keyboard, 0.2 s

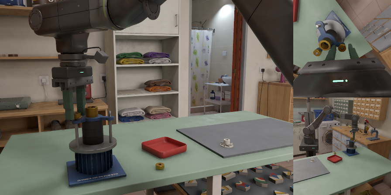R -187 138 630, -1 100 0, -33 0 -95, 40. Camera 318, 0 16 99, 100 1 0

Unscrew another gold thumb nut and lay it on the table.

> e13
